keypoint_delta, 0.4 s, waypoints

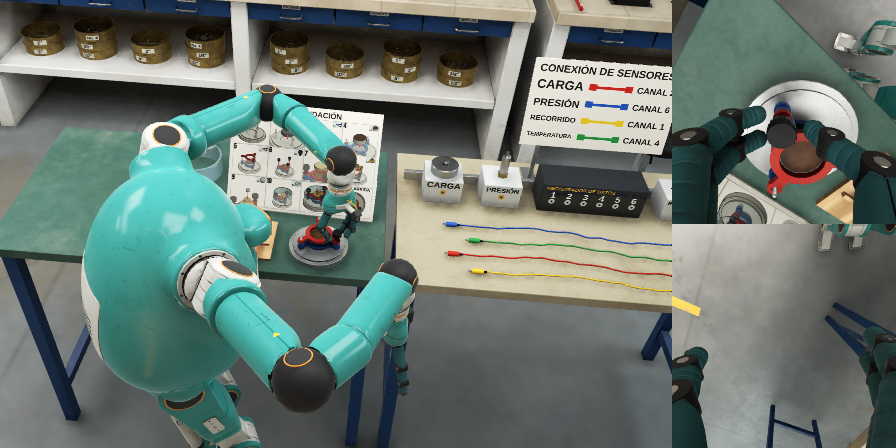R 144 1099 838, 0 100 0, -42 0 91, 126, tips 0 -75 146, 12 74 147, -12 74 147. L 52 1177 1296, 0 100 0, -84 0 -55, 31, tips 0 25 146, 12 -23 147, -12 -22 147. Base. Camera 1260, 3 66 75, 100 -4 0

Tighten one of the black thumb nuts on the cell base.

R500500500i500500500m500500500 L501500501537500470467501524t500501500i500498500m500496500 B500500500
